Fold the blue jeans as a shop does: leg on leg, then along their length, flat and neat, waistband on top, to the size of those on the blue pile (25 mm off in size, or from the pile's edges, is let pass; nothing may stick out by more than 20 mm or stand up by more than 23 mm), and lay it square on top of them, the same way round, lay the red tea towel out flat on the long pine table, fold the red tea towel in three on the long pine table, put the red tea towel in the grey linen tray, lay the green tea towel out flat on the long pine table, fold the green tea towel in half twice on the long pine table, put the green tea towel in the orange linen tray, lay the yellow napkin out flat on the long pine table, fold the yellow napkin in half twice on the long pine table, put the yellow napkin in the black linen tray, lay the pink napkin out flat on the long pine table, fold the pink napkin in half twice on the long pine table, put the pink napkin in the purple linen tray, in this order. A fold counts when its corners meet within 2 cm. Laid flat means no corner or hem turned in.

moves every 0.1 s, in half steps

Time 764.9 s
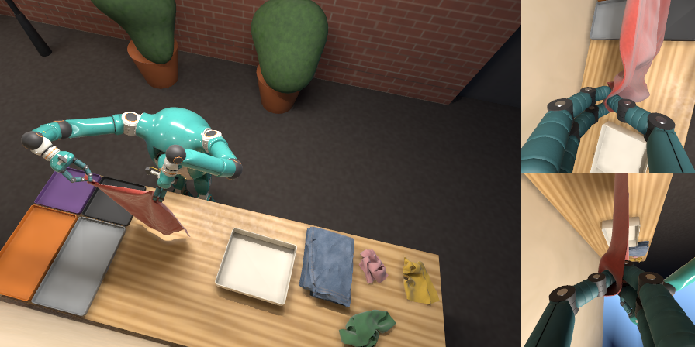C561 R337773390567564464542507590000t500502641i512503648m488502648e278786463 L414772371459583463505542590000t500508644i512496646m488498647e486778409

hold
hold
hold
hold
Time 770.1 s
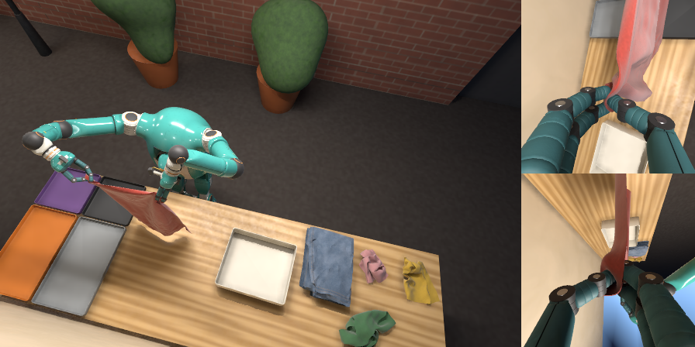C561 R338773391568564464542506590000t500502641i512504648m488502648e280786464 L416772371459584464505542591000t500508644i512495646m488498647e489778412

B467513499
B457516499
B449519499
B444522500
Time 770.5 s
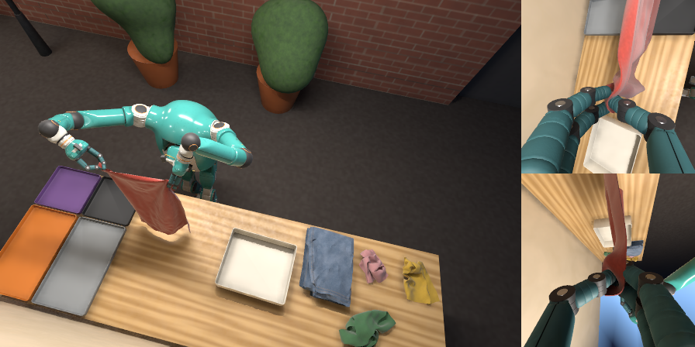C561 R349773407567564464542507590000t500502641i512504648m488502648e290786480 L427772388459583463505542590000t500508644i512495646m488498647e499778427

B441523499
B439524499
B439523499
B441522500
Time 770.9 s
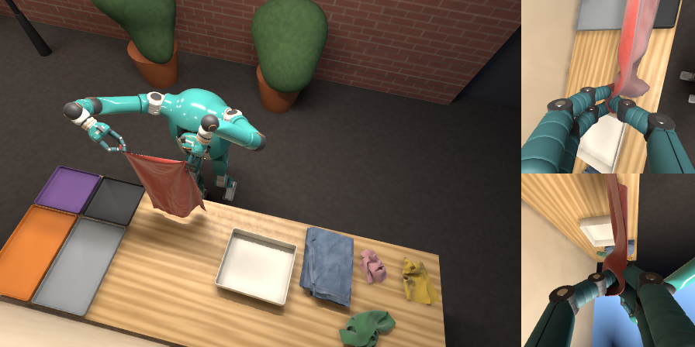C561 R365773431567564463543507590000t500502641i512504648m488502648e306786504 L444772411459583463506542590000t500508644i512495646m488498647e515778450

B446521499
B452519499
B460515499
B469512500
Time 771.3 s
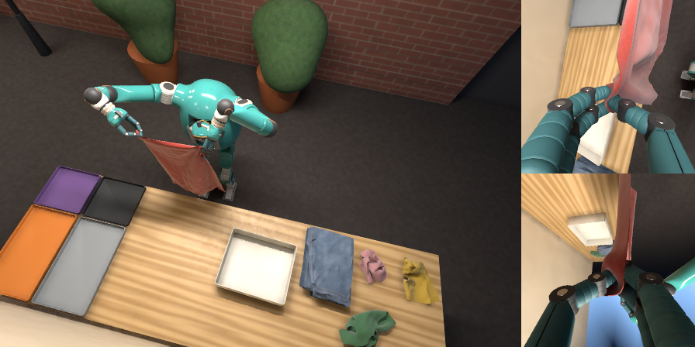C561 R378772450567564463543507590000t500502641i512504648m488502648e319786523 L457772431458583463506543590000t500508644i512495646m488498647e528778469

B479508500
B490504500
hold
hold
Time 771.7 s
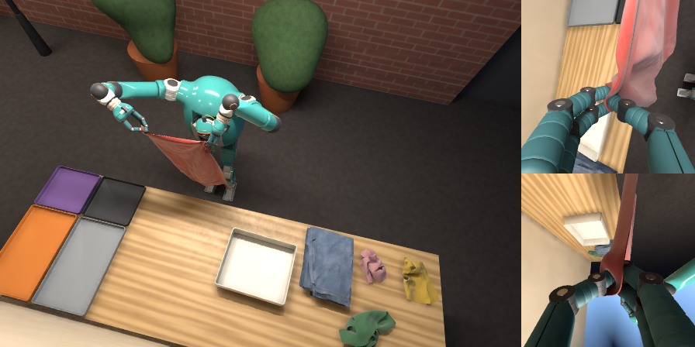C561 R381772455567564463543507590000t500502641i512504648m488502648e323786528 L460772436459583463506543590000t500508644i512495646m488498647e532778474

hold
hold
hold
hold
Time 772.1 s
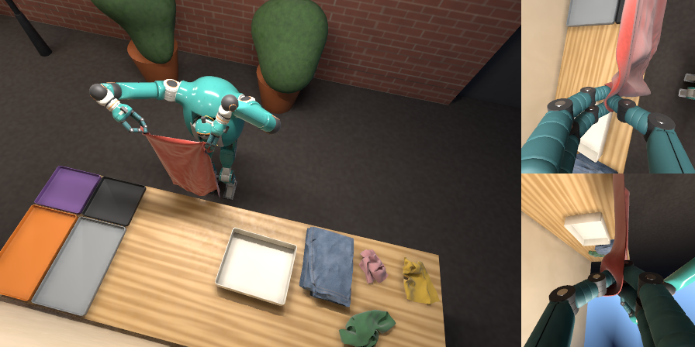C561 R381772455567564463543507590000t500502641i512504648m488502648e323786528 L460772435459583463506543590000t500508644i512495646m488498647e532778474

hold
hold
hold
L500500502
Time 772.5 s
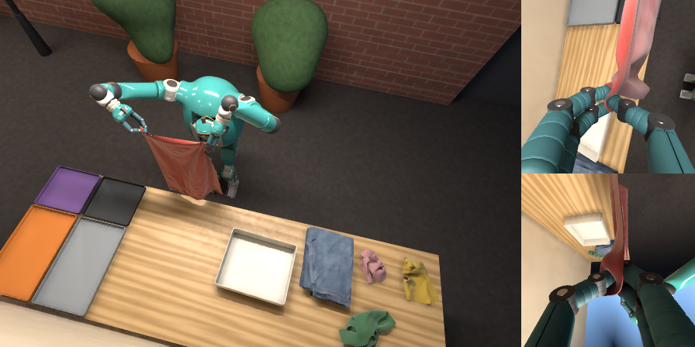C561 R381773454567564463543507590000t500502641i512504648m488502648e323786528 L459772435459583464506542590000t500508644i512495646m488498647e532778474

R500500500
hold
hold
hold
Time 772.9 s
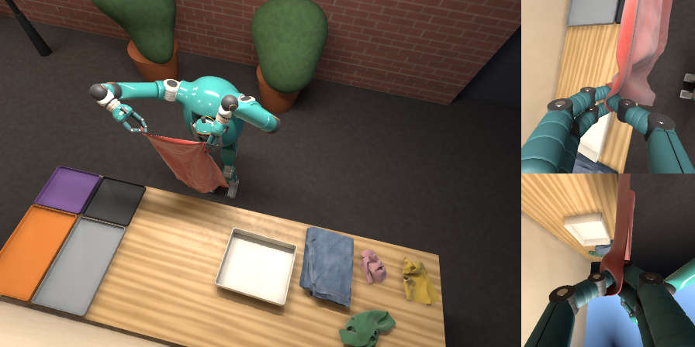C561 R381773454567564463543507590000t500502641i512504648m488502648e323786528 L459772435459583464506542590000t500508644i512495646m488498647e532778474

hold
hold
E497505
E484521
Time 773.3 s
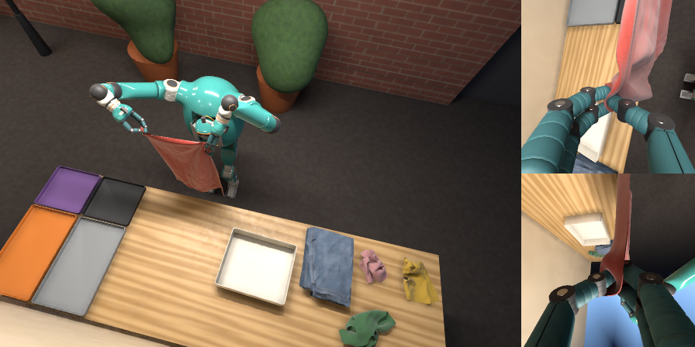C561 R381773454567564463543507590000t500502641i512504648m488502648e323786528 L459772435459583463506542590000t500508644i512495646m488498647e532778474

E469541
E464548
E473537
hold
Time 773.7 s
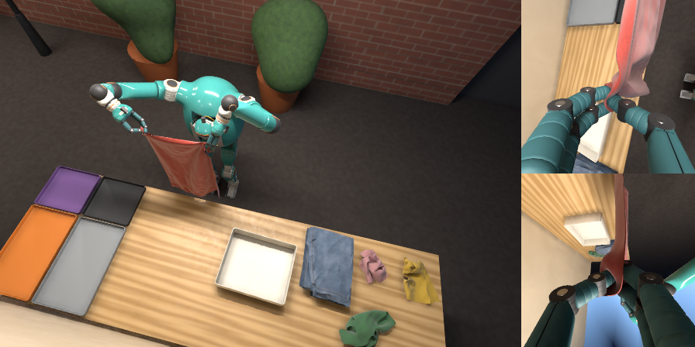C561 R381773454567564463543507590000t500502641i512504648m488502648e323786528 L459772435459583464506542590000t500508644i512495646m488498647e532778474

hold
hold
hold
hold
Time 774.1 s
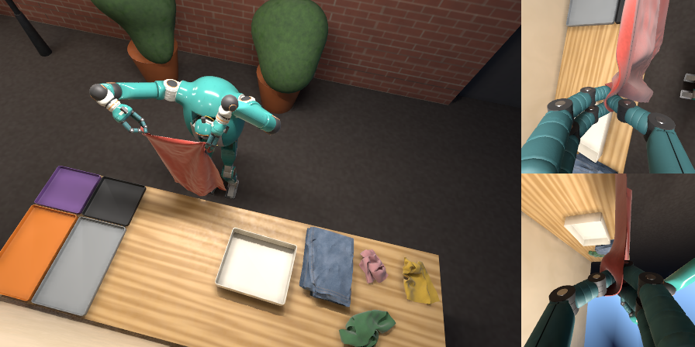C561 R381773454567564463543507590000t500502641i512504648m488502648e323786528 L459772435459583464506542590000t500508644i512495646m488498647e532778474

hold
hold
hold
hold
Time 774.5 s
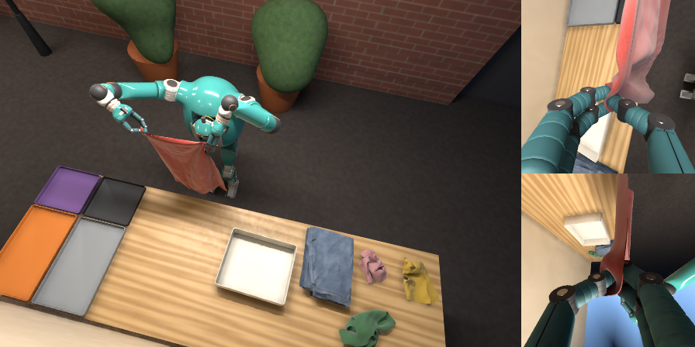C561 R381773454567564463543507590000t500502641i512504648m488502648e323786528 L459772435459583464506542590000t500508644i512495646m488498647e532778474

hold
hold
hold
hold
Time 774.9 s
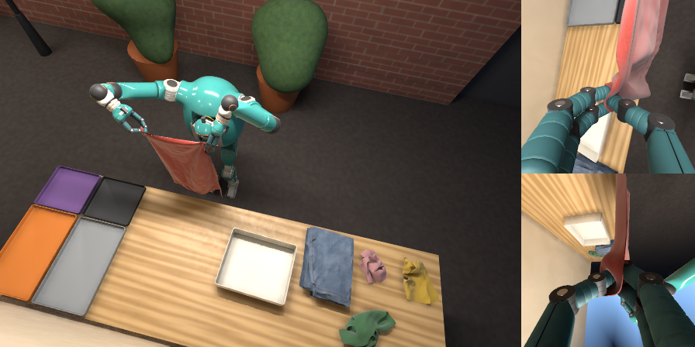C561 R381773454567564463543507590000t500502641i512504648m488502648e323786528 L459772435459583464506542590000t500508644i512495646m488498647e532778474

hold
hold
hold
R500500510 L504498507500500498500e506492509
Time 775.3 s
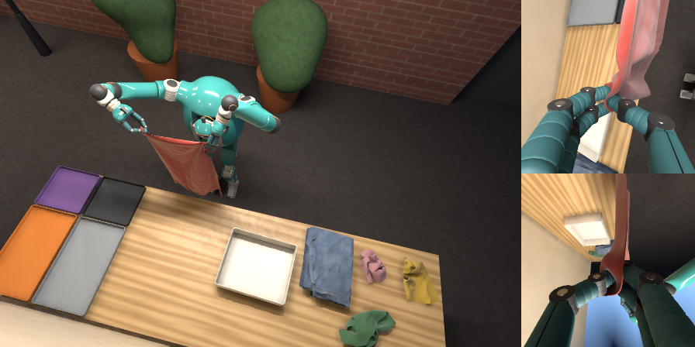C561 R381773454567564463543507590000t500502641i512504648m488502648e323786528 L459772435459583464506542590000t500508644i512495646m488498647e532778474

R501512512502500501500 L502510510503502495500e509488512
R500536506505500503500 L500536508508504490500e507500502
R500560498509500502500 L499560504513504486500e502514491
R497572495511500501500 L498570500517504485500
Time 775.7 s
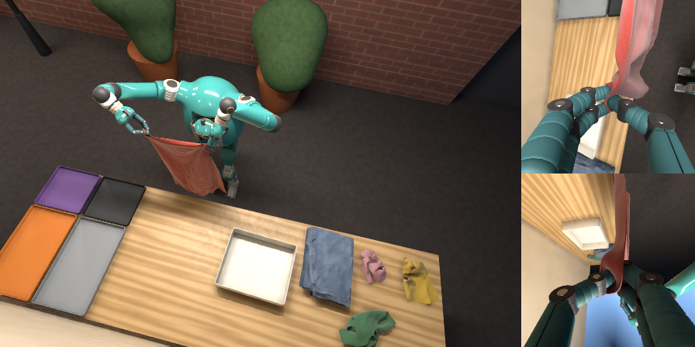C561 R381780456566566466543504590000t500502641i512504648m488502648e320789529 L460780437464588469510537592000t500508644i512495646m488498647e533778474

R498568499511500501500 L498562500515504486500
R499566504511500503500 L498564500515504486500
R499564504511500503500 L500564502515504486500e496512493
R499564502511500503500 L502564501515504484500e500504498
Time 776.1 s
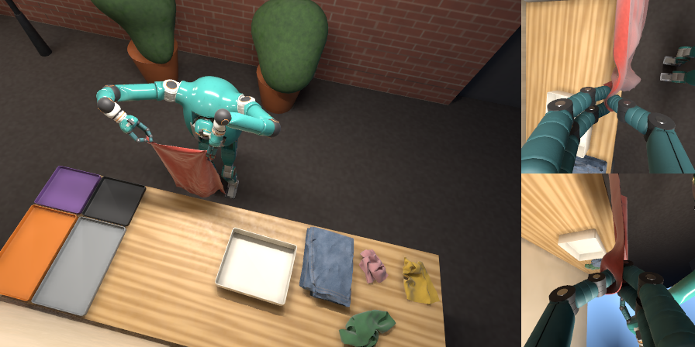C561 R381795456565570471543498590000t500502641i512504648m488502648e318794531 L459794437473594480516525596000t500508644i512495646m488498647e532782471

R500564502511500501500 L502562501515504484500e497506495
R502568501511502501500 L500564500515504486500e491516488
R502564501511502503500 L498560499513504486500
R500548500509500502500 L500546500512504489500
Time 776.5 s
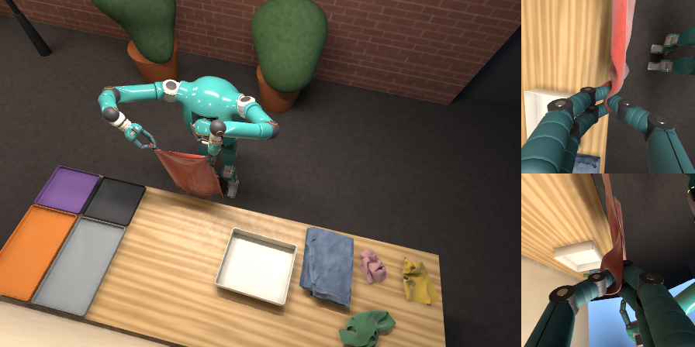C561 R382809457564573476543492590000t500502641i512504648m488502648e316798532 L459807438483598491521513597000t500508644i512495646m488498647e530784470

R500536500506500500500 L500536502508502492500
R500516500 L500516502503502497500
L500504500
hold
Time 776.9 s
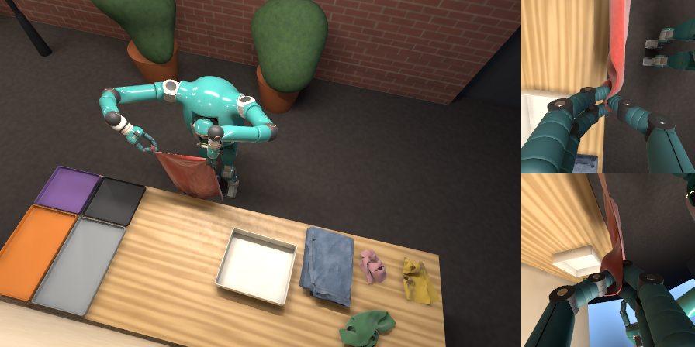C561 R382814457564574478543490590000t500502641i512504648m488502648e315800532 L460812438486599495523508597000t500508644i512495646m488498647e530786468

hold
hold
hold
hold
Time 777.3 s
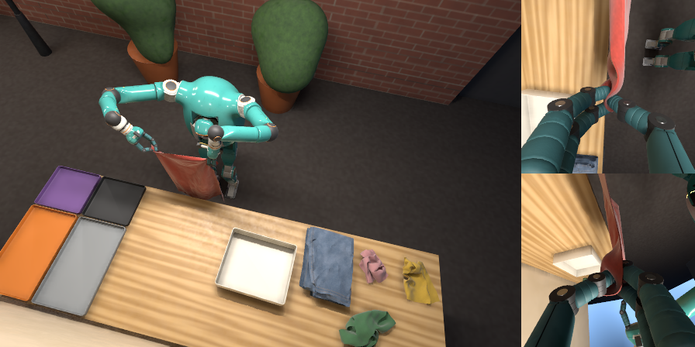C561 R382814457564574478543490590000t500502641i512504648m488502648e315800532 L460812438486599495523508597000t500508644i512495646m488498647e530786468

hold
hold
hold
hold
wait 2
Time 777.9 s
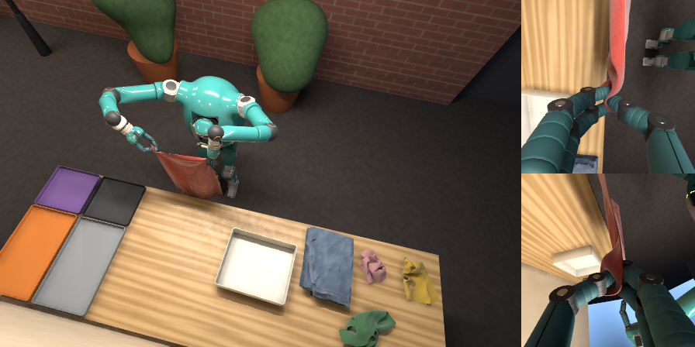C561 R382814457564574478543490590000t500502641i512504648m488502648e315800532 L460812438486599495523508597000t500508644i512495646m488498647e530786468

hold
hold
hold
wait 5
R499506494502502501500 L499506494502496501500
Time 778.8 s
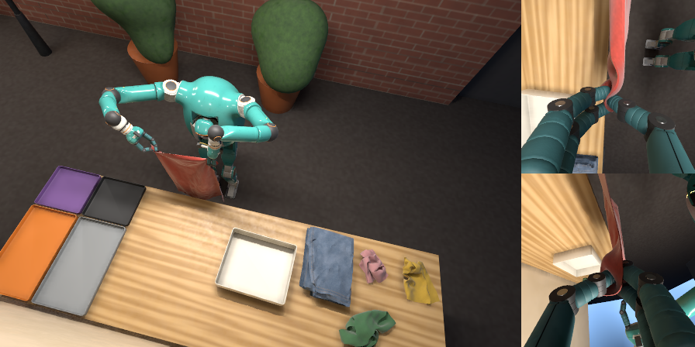C561 R382814457564574478543490590000t500502641i512504648m488502648e315800532 L460812438486599495523508597000t500508644i512495646m488498647e530786468

R497514486503506503500 L497514486502492501500
R494526475505510503500 L496528476501486504500
R492534467505514503500 L495538470502482508500
R492544461507518504500 L493548465504476509500
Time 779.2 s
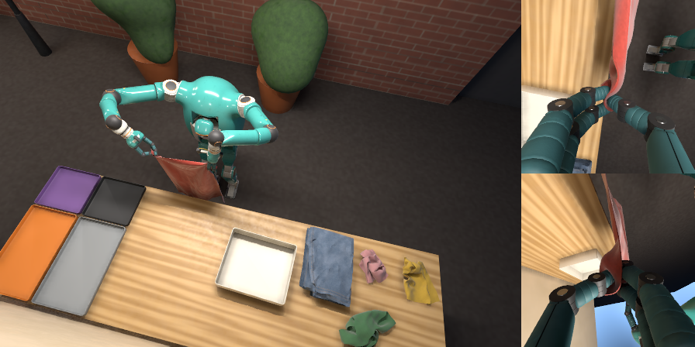C561 R381819452561576476549488586000t500502641i512504648m488502648e316801529 L458818433484599495513507599000t500508644i512495646m488498647e530789467

R491550457508522506500 L492550459504472509500
R490554451508524506500 L489554455505470511500
R490554451509522504500 L488554453505470511500
R490554453509522504500 L488556451503470512500
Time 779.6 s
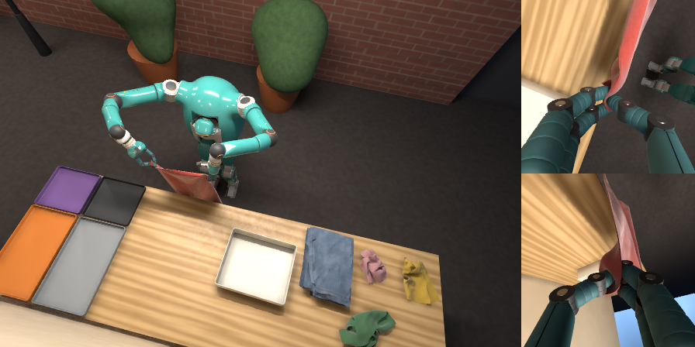C561 R379830441553580472563485576000t500502641i512504648m488502648e319804524 L456829424478597495490503599000t500508644i512495646m488498647e530796465

R492554451508522506500 L486556452503472512500m500522487
R492552451508522506500 L488556453505472511500
R489552449508524506500 L490556451505470511500
R485552450508524506500 L490554451502470510500
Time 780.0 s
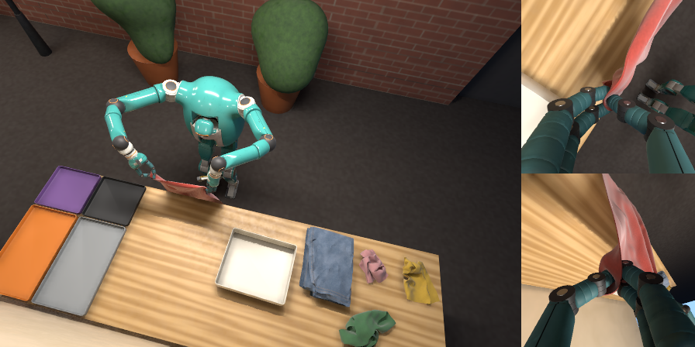C561 R376842430545584469575483564000t500502641i512504648m488502648e323806517 L453841413471595492469498595000t500507644i512495646m488498647e528803462

R485550450508522506500 L490552453502470510500
R486550454507522504500 L492554452503470512500e492524492
R489552457507522504500 L492558452505470511500
R491556457508522506500 L492556452505470511500
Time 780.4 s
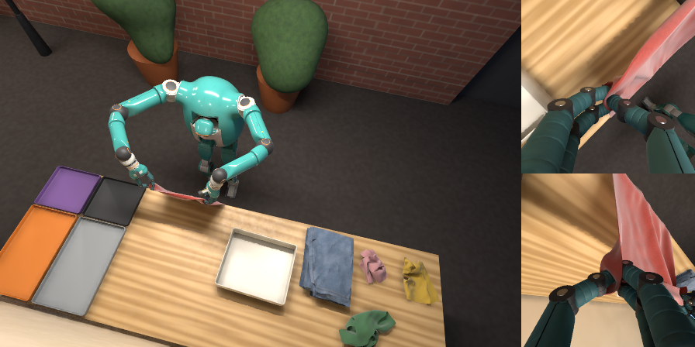C561 R374854420537587467585483550000t500502642i512504648m488503648e328810510 L451853403466593488449492586000t500507644i512495646m488498647e525808460

R493556454508522506500 L492554452502470510500
R494548458508520506500 L494548458502474510500
R492538467505518505500 L493540465502478508500
R490526478503514503500 L494528475501484506500
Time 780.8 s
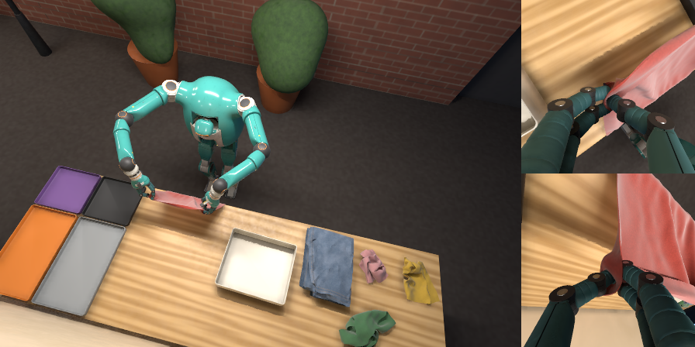C561 R372864411529590468592484536000t500502642i512504648m488503648e336813502 L449864394463591484434486574000t500507644i512496646m488498647e521815458

R490520486502510501500 L496518484501488504500
R492512494 L500508492
R496504499500502502500
R496500501
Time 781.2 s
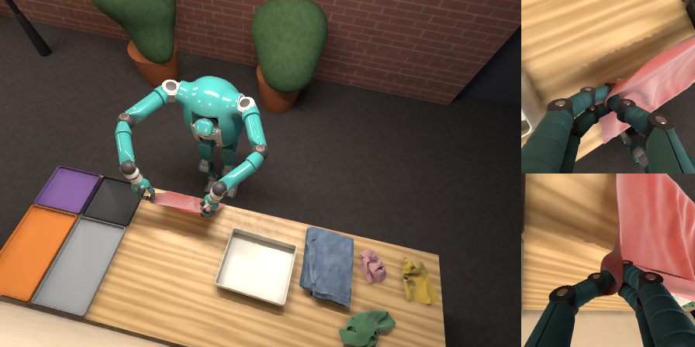C561 R371867409526591467593484532000t500502642i512504648m488503648e337814501 L448867391462591483431484570000t500507644i512496646m488498647e519816458

hold
hold
hold
hold
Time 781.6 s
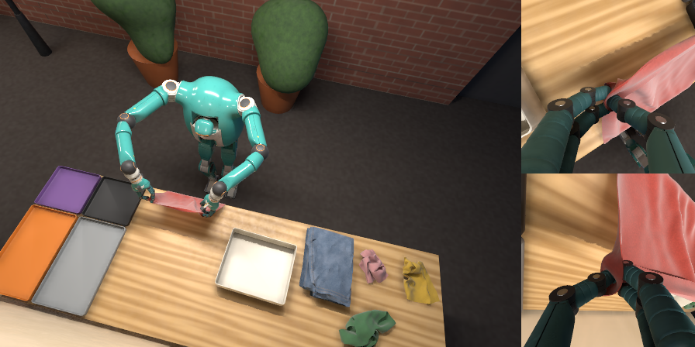C561 R372867409526591467594485532000t500502642i512504648m488503648e338814501 L448867391462591482430484570000t500507644i512496646m488498647e520816458

hold
R496502501 L502502500
R492526500504500499500e497512495 L504528499504500499500e502518493
R492554500508500498500e486534487 L504558501506500499500e508542484
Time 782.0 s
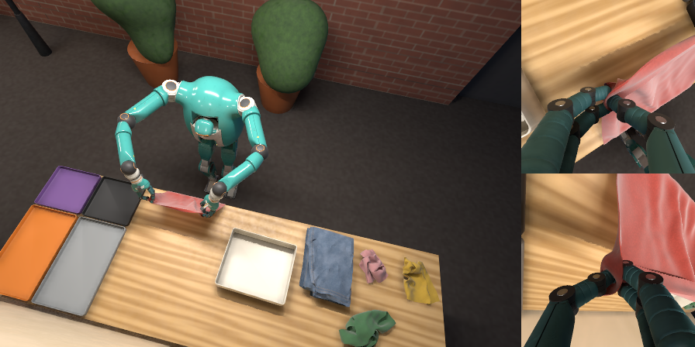C561 R371869409526591468593484532000t500502642i512504648m488503648e338815500 L448869391462591483430484570000t500507644i512496646m488498647e519818458

R494568500e469552485 L504570501506500499500e520558474
R496558499502502500500e460554487 L504556499504500499500e526560473
R497550503500500500500e461554491 L504548499e527560477
R497540503e468552494 L504540501e526556481
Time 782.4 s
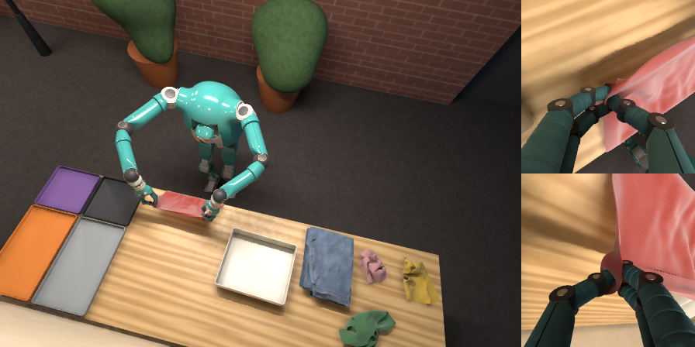C561 R371885409527592472593482531000t500502642i512503648m488503648e331828497 L448885392463592487430482569000t500507644i512496646m488498647e523832452

R496532501e472550495 L504530499e523550484
R496530501e474550496 L503528497498500500500e519550487
R495532503e477552498 L504530499498500500500e517552487
R496530501498502500500e481552499 L504530499e516552490
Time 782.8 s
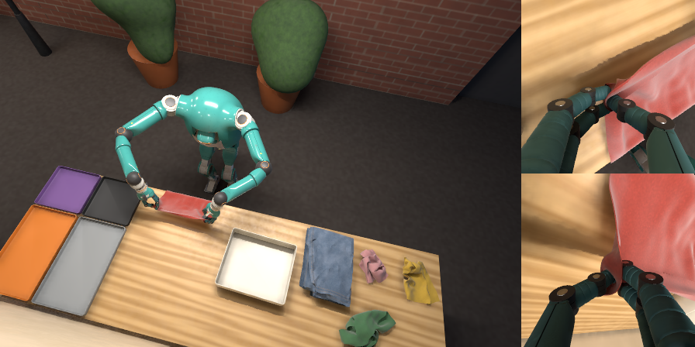C561 R371894409527592471593482532000t500502642i512503648m488503648e326840495 L448894392463592486430482569000t500508644i512496646m488498647e527844448

R496528501e483550498 L504528499498500500500e513550493
R496526501e487546499 L504526499e511548493
R496526501e489544499 L504526499498500500500e509544494
R496526501498500500500e489544499 L504524499e509542496
